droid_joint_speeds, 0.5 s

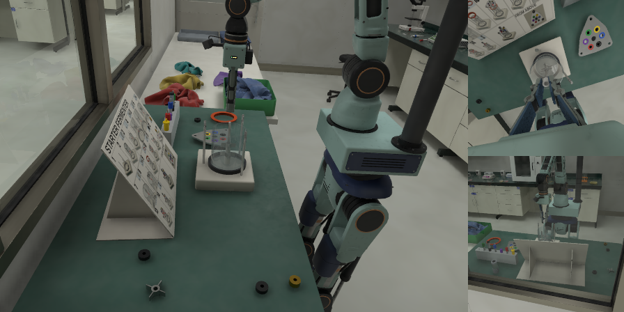R joints 4 7 -3 123 1 49 -3, 396 -47 255, 0 0 -100, -8 -100 0, 15. Torso joints 458. Base. Camera 451 933 642, -7 -86 -50, -100 4 8

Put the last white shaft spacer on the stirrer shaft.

[0.00, 0.08, 0.00, 0.06, 0.01, -0.14, 0.00, 1.00, 0.000, 0.000, 0.000, 0.000]
